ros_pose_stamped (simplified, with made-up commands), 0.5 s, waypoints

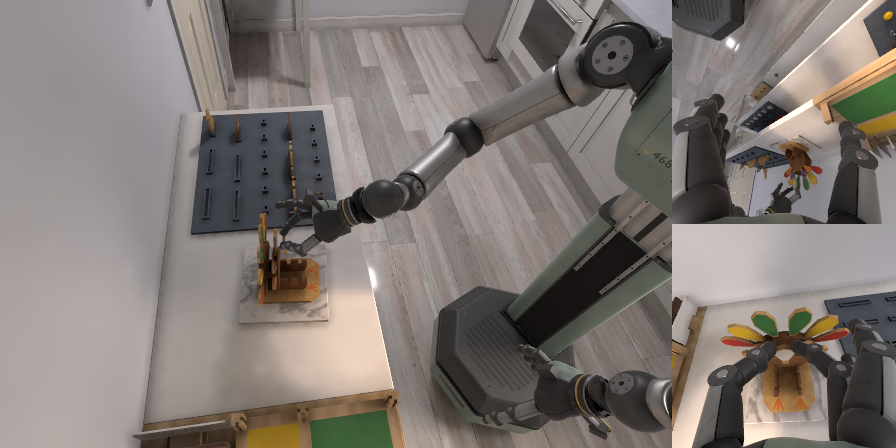R 714 -402 212, 73 -41 -55, -49 -87 1, 16, tips 0 -18 144, 23 78 145, 0 16 146, -23 78 145. L 504 85 184, 10 -41 -91, 97 24 0, 126, tips 0 76 145, 23 -74 147, 0 -74 147, -23 -74 147. Base. Camera 909 57 954, -34 -48 -81, -85 53 4
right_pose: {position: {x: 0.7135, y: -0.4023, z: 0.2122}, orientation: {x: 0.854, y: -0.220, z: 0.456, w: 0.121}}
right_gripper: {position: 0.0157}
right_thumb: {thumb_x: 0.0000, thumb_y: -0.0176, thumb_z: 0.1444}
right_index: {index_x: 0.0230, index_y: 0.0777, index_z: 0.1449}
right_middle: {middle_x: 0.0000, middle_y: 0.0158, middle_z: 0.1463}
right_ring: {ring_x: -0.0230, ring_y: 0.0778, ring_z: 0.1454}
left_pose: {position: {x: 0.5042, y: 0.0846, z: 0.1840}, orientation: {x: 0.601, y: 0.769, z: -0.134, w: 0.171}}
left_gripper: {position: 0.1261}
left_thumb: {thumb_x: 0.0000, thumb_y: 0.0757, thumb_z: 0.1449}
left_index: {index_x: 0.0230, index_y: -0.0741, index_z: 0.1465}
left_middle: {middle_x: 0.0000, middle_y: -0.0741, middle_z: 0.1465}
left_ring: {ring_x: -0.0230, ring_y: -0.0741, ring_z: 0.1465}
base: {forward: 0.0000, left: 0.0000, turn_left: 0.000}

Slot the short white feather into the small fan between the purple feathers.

right_pose: {position: {x: 0.7323, y: -0.4105, z: 0.2074}, orientation: {x: 0.854, y: -0.218, z: 0.458, w: 0.118}}
right_gripper: {position: 0.0010}
right_thumb: {thumb_x: 0.0000, thumb_y: -0.0123, thumb_z: 0.1425}
right_index: {index_x: 0.0230, index_y: 0.0781, index_z: 0.1449}
right_middle: {middle_x: 0.0000, middle_y: 0.0077, middle_z: 0.1435}
right_ring: {ring_x: -0.0230, ring_y: 0.0782, ring_z: 0.1449}
left_pose: {position: {x: 0.5039, y: 0.0842, z: 0.1841}, orientation: {x: 0.601, y: 0.769, z: -0.134, w: 0.171}}
base: {forward: 0.0000, left: -0.0001, turn_left: 0.000}
